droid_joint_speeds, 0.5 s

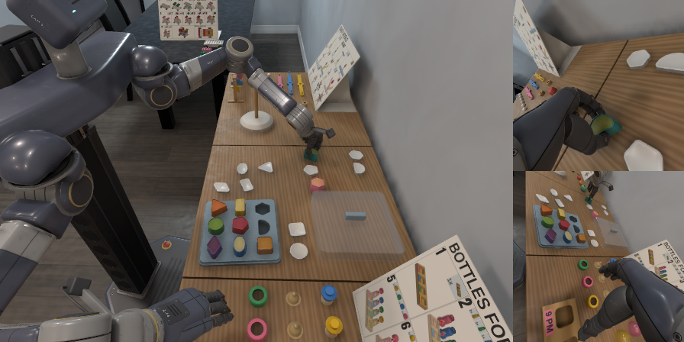R joints 85 80 -63 94 110 -93 -48, 400 -360 213, 0 0 -100, 50 86 0, 96, tips 15 -12 123, 21 106 124, 4 106 125, -13 107 122, -28 104 102. L joints 46 93 -115 76 61 -75 109, 565 392 34, 0 0 -100, -37 -93 0, 28, tips 15 -25 124, 24 -67 126, 6 -68 125, -10 -40 64, -21 -39 58. Torso joints 482. Camera 564 -514 759, -17 71 -68, 97 22 -2

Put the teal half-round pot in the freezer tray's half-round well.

[0.00, 0.00, 0.00, 0.00, 0.00, 0.00, 0.00, 0.00, 0.000, 0.000, 0.000, 0.000, 0.000, 0.000, 0.000, 0.000, 0.000, 0.000, 0.000, 0.000, 0.000, 0.000, 0.000, 0.01, 0.03, 0.03, 0.01, 0.02, -0.02, -0.02, 0.87, 0.002, -0.007, -0.001, -0.001, 0.006, -0.001, 0.000, 0.006, -0.001, 0.000, 0.000, -0.009, 0.001, -0.002, -0.008, 0.000]
